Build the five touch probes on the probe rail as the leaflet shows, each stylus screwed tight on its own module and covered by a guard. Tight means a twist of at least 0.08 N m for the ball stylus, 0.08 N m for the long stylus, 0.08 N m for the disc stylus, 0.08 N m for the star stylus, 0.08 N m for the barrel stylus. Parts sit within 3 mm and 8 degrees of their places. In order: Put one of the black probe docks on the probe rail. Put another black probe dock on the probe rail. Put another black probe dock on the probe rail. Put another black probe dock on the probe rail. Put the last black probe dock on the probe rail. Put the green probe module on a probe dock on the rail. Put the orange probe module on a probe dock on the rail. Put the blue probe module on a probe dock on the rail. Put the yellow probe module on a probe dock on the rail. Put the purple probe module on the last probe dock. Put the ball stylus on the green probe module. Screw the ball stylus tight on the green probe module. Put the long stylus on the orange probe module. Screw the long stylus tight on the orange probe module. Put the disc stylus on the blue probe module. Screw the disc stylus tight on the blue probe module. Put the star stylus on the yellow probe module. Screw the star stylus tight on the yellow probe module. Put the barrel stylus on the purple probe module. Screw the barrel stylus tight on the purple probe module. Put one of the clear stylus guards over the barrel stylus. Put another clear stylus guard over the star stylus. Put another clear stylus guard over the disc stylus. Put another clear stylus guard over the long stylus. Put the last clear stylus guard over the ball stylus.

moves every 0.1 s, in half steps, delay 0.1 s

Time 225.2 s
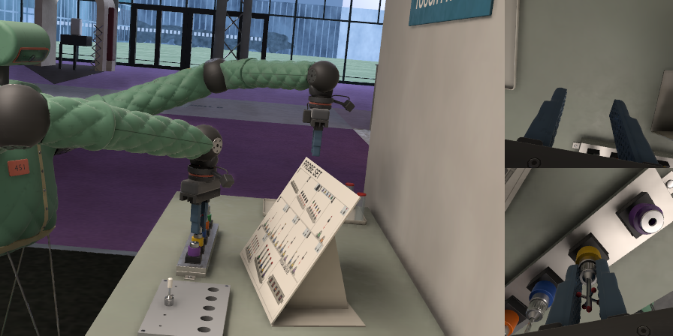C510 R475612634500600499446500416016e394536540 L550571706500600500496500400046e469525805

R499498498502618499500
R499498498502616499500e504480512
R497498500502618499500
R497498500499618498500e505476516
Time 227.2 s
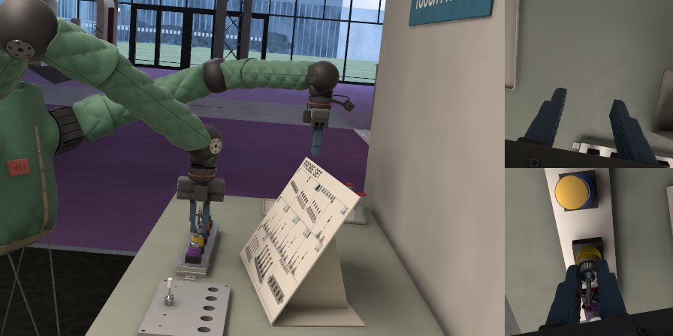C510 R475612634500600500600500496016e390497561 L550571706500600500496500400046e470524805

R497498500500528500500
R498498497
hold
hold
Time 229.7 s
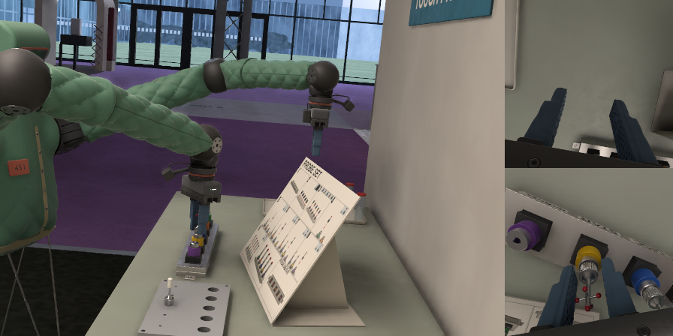C510 R475612634500600499435501576026e393521545 L550570706500600500496500400046e469525805

R496498498501396502500
R498498497500394500500e511536491
R499498498500418500500
R497498500500458500500
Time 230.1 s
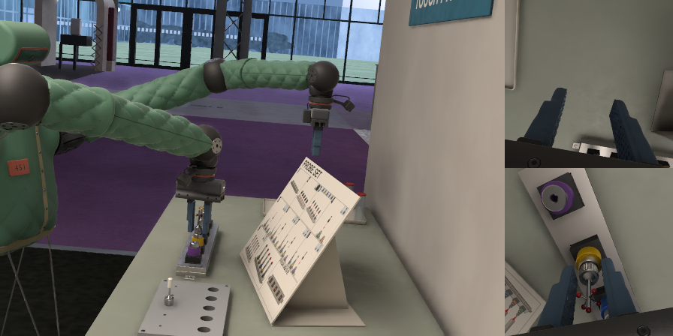C510 R475612634501600499401501513026e393527542 L550571706500600500496500400046e469525805

hold
hold
R497496500500502500474
hold
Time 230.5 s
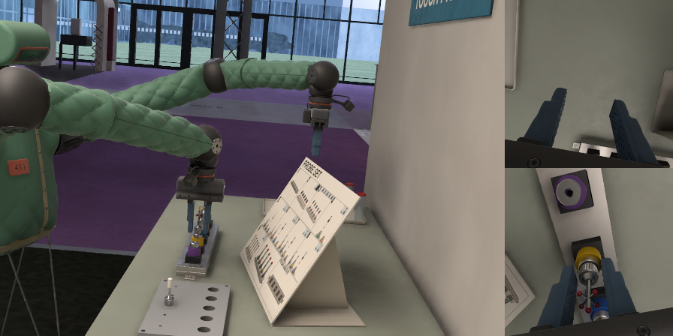C510 R475613634500600500400500502026e393529542 L550571706500600500496500400046e469524805

hold
hold
R497496500500524500500
R497498500500564500500e509492511
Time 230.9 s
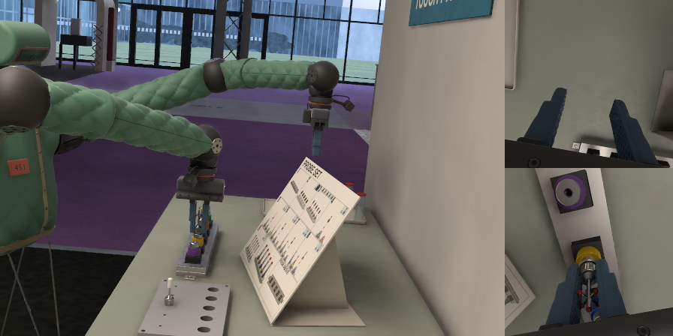C510 R475612634500600499400500504016e393529542 L550571706500600500496500400046e470524805

R497498500502596499500
R497498500502608499500e505478516
R497498500500610500500
R497498500500608500500
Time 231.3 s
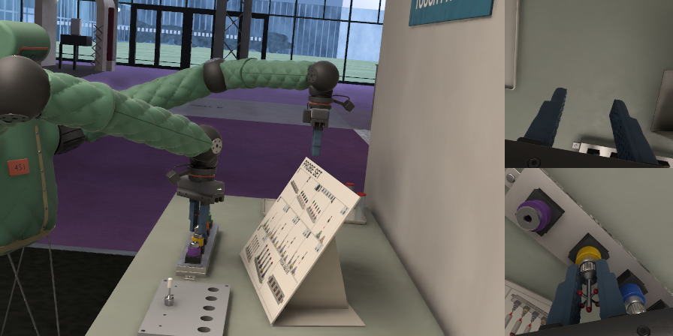C510 R475612634500600500424500565016e393524544 L550571706500600500496500400046e469524805

R499498498500610500500e506474521
R499498498502610499500
R497498500499608498500
R497498500499608498500e507470525
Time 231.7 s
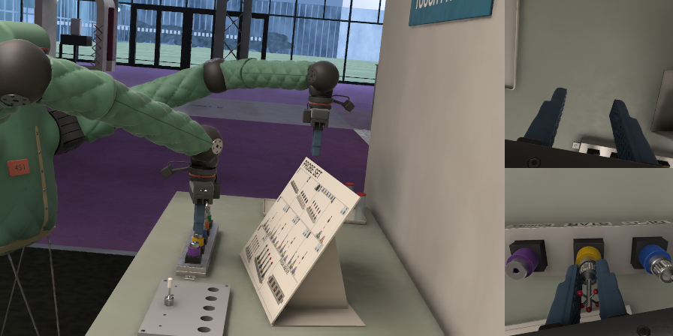C510 R475613634500600500492500600016e392517547 L550571706500600500496500400046e470525805

R499498498499610498500
R499498498500608500500
R499498498500610500500e508466532
R496498498499610498500
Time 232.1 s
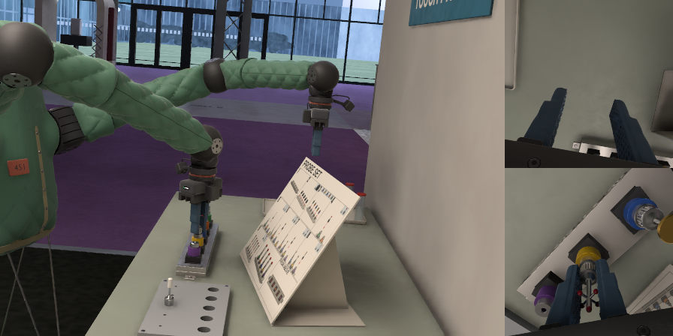C510 R476613634500600500565500576016e392509552 L550571707500600500496500400046e470525805

R496498498499608498500
R497498500499608498500
R499498498500608500500e509462544
R497498500500610500500
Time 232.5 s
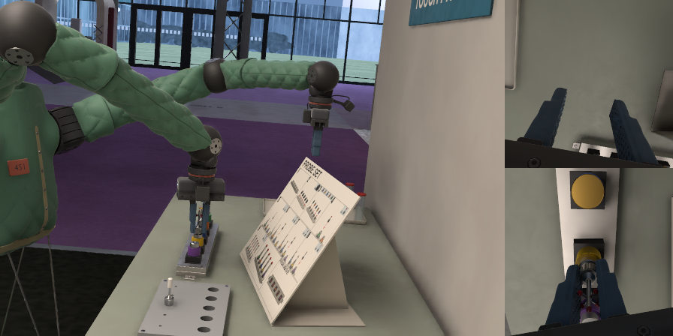C510 R475613634500600500600500508016e390500559 L550571707500600500496500400046e470525805

R496498498500584500500
R496498498500544500500
hold
hold
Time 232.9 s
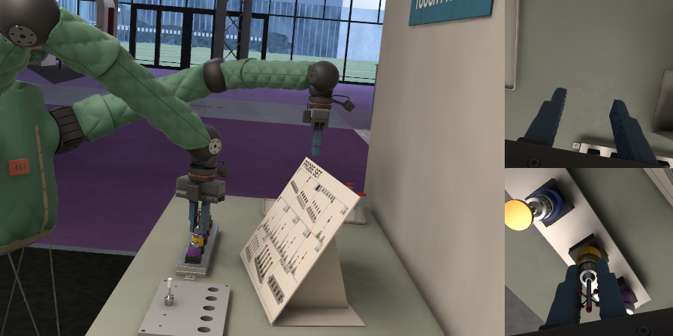C510 R475613634500600500592500460016e390492566 L550571707500600500496500400046e470524805

hold
R497498500500500500510
hold
hold
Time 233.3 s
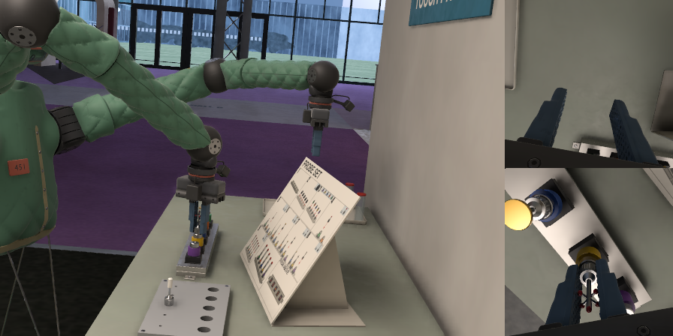C510 R475613634500600500592500460017e390492566 L550571706500600500496500400046e470524805

hold
R499496498500474500500
R499496498500430500500
R496498498500398500500
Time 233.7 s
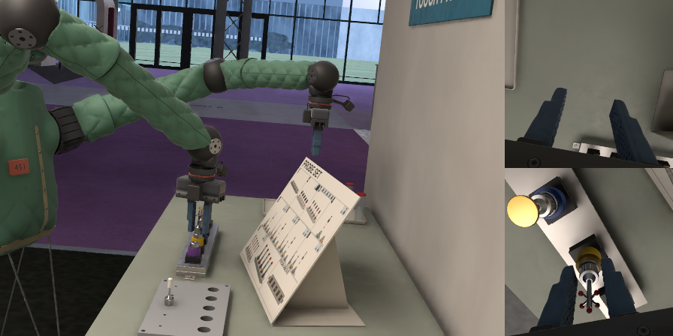C510 R476613634500600500596500472026e390493565 L550571707500600500496500400046e470524805

R498498497500384500500e519562459
R497498500499382498500
R497496500499384498500
R497498500500384500500e516558469
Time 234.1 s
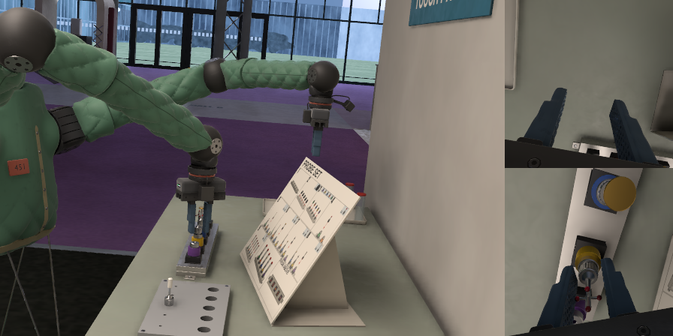C510 R475613634500600500586500551026e391503556 L550571706500600500496500400046e470524805

R499498498500384500500
R497498500500386500500
R496498498500382500500e515554478
R497498500500384500500
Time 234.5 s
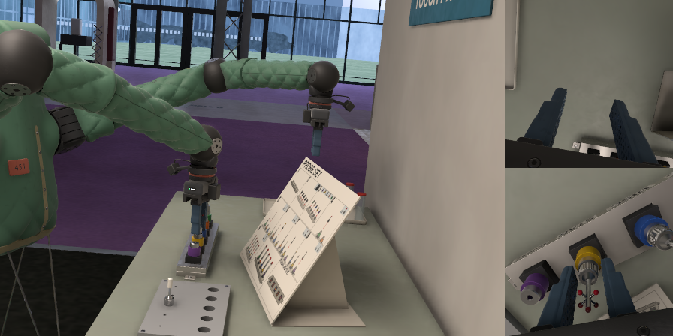C510 R476612634500600500520500598026e392513550 L550571706500600500496500400046e470524805

R497496500500384500500
R497498500500382500500e516548485
R497498500500382500500
R497498500500384500500e514542489
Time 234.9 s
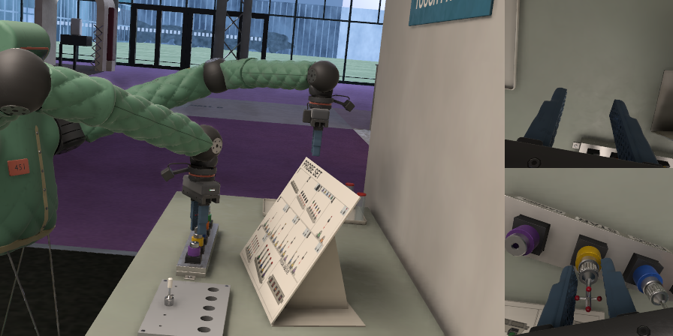C510 R475612634500600500440500580026e393521545 L550571706500600500496500400046e470524805

R496498498500384500500
R498498497500382500500e511538491
R499498498500382500500
R497496500500384500500
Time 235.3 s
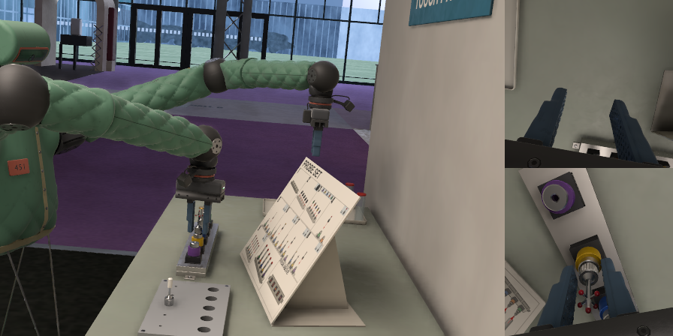C510 R475613634500600500400500509026e393528542 L550571706500600500496500400046e470524805

R497496500500384500500e513538494
R497498500500382500500
R497498500500384500500e513534497
R497498500498406501500
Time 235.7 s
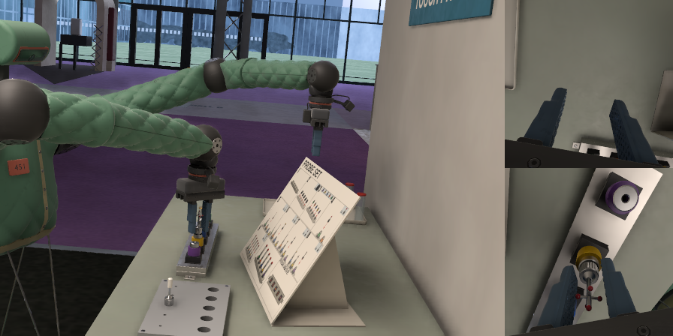C510 R475612634500600500426500433026e394534540 L550571706500600500496500400046e470524805

R499496498500452500500
R497498500500486500500
hold
R497498500500500500474
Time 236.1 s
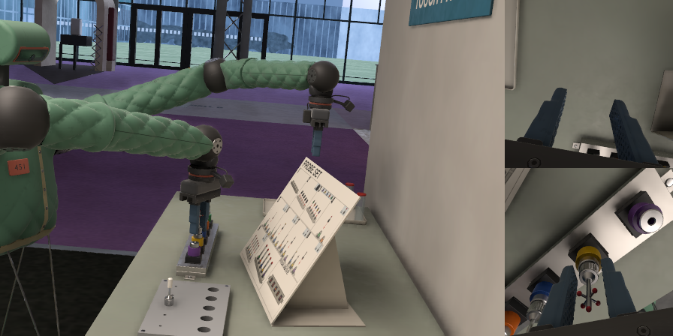C510 R475613634500600500452500413026e394537539 L550571706500600500496500400046e470524805

hold
hold
hold
R497496500500526500500
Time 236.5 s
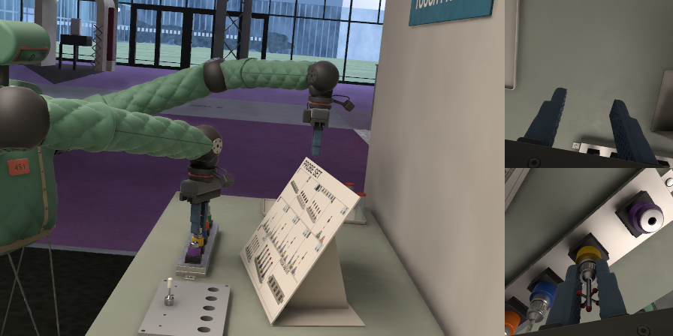C510 R475613634500600500451500413016e394537539 L550571706500600500496500400046e470524805

R497496500500570500500e507492509
R497496500499602498500
R497496500500614497500e504480512
R499498498502618499500
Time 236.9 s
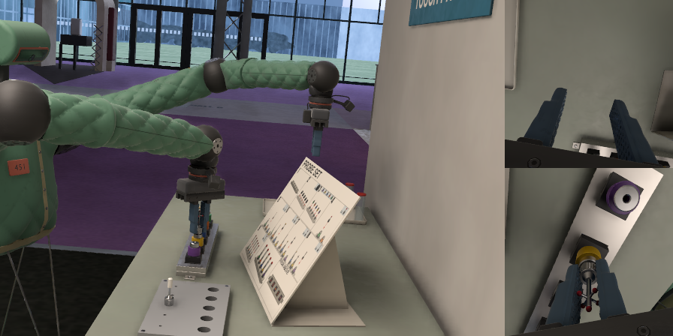C510 R475613634500600499414500449016e394534540 L550571706500600500496500400046e470524805

R498498497502616499500e504478515
R499496498500616500500
R497498500500618500500e507474518
R497498500499618498500
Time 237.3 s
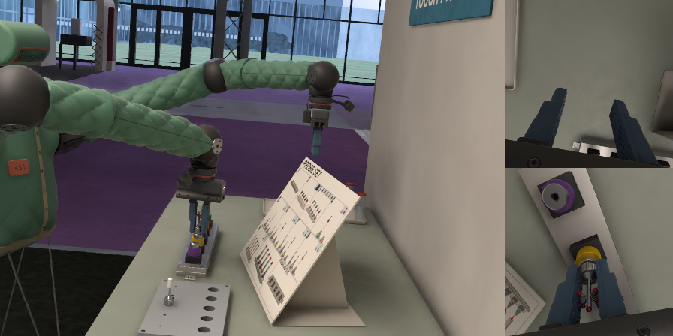C510 R476613634500600500404500529016e393528542 L550571707500600500496500400046e469525805

R496498498499618498500
R496498498500616500500e505474519
R496498498502616499500
R497498500500618500500
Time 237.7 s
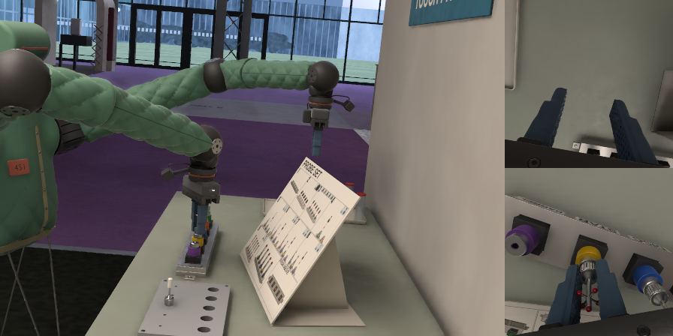C510 R475613634500600500458500591016e393521545 L550571706500600500496500400046e470525805

R497498500500616500500e508470527
R497498500500616500500
R497498500500618500500
R497498500500614500500e509466531
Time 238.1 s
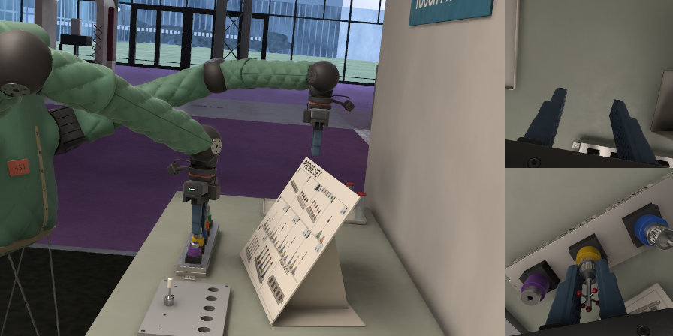C510 R475613634500600500540500592016e392513550 L550571706500600500496500400046e470525805

R497498500500616500500
R497498500500616500500
R497498500500616500500e508462542
R497498500500616500500
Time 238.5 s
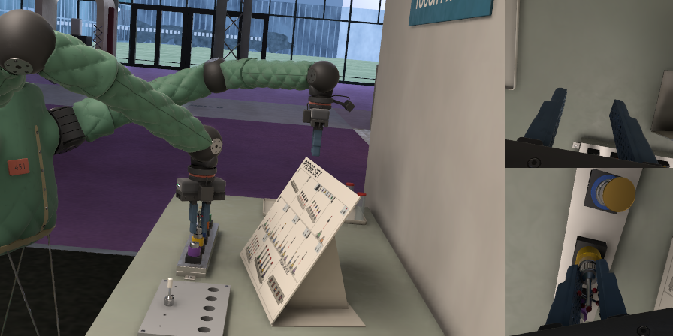C510 R475613634500600500595500532016e391504556 L550571706500600500496500400046e470524805

R497498500500618500500
R497498500500592500500
R497498500500546500500
R498498497502514499500
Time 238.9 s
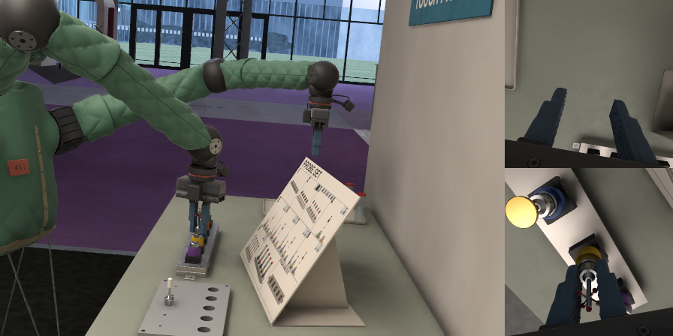C510 R475613634500600499593500462016e390493565 L550571707500600500496500400046e470525805

R498498497502502499500
hold
hold
R497498500500500500510
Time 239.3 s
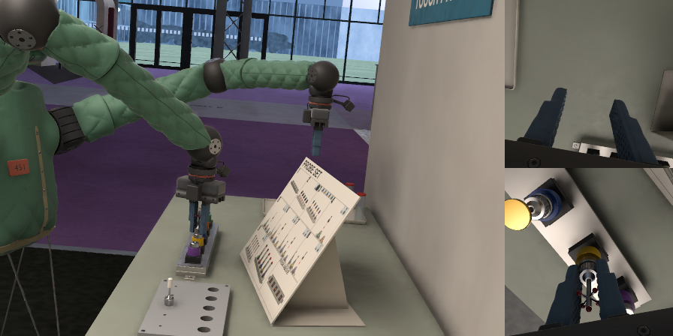C510 R475613634500600500592500460016e390493565 L550571706500600500496500400046e470525805

hold
hold
hold
R497496500500476500500
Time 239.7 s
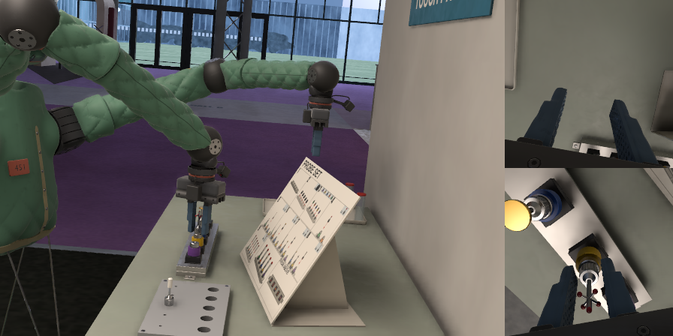C510 R475613634500600500592500460026e390493565 L550571706500600500496500400046e470525805

R497496500500432500500
R498498497500400500500e519554462
R498498497500390500500
R497496500500388500500
